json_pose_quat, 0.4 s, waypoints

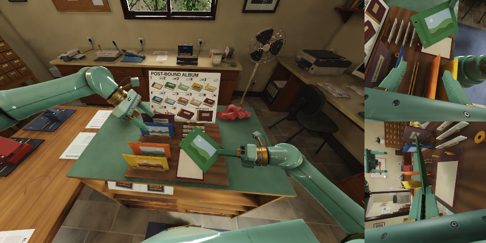R 356 -194 134, 40 85 -35, 19 -44 -88, 4. L 479 83 226, -13 -60 -79, -98 20 1, 70. Base. Head -7 46. Camera 124 -10 570, 69 -8 -72, -12 -99 0
{"right": {"position": [0.356, -0.194, 0.134], "rotation": [0.527, -0.820, 0.030, -0.222], "gripper": 0.004}, "left": {"position": [0.479, 0.083, 0.226], "rotation": [0.257, 0.600, -0.730, 0.201], "gripper": 0.070}, "base": [0.000, 0.000, 0.000], "head": [-0.121, 0.798]}

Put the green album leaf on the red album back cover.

{"right": {"position": [0.313, -0.166, 0.113], "rotation": [0.568, -0.744, 0.235, -0.260], "gripper": 0.000}, "left": {"position": [0.459, -0.014, 0.190], "rotation": [0.243, 0.604, -0.736, 0.187]}, "head": [-0.122, 0.799]}
